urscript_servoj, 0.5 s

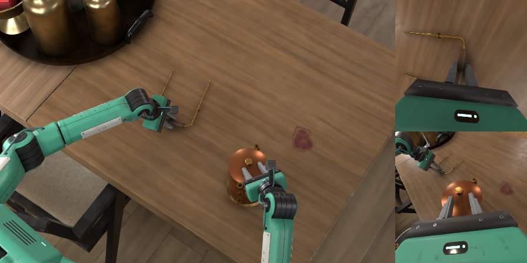R joints 26 45 -12 102 -104 65 -27, 663 -306 963, 57 60 -56, 73 -69 0, 38. L joints 61 13 -66 58 -122 63 -47, 785 39 791, 33 -28 -90, -95 -10 -31, 20. Torso joints 630. Camera -92 -575 2714, 40 24 -88, 43 -90 -4
servoj([0.4513, 0.7775, -0.2163, 1.7859, -1.8113, 1.1258, -0.4789]) # right
rq_move(167) # right
servoj([1.0597, 0.2246, -1.1466, 1.0150, -2.1363, 1.0916, -0.8290]) # left
rq_move(208) # left
set_torso([0.630])

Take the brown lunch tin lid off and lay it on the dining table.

servoj([1.0641, 0.2179, -1.1473, 1.0027, -2.1306, 1.0995, -0.8334]) # left
rq_move(173) # left
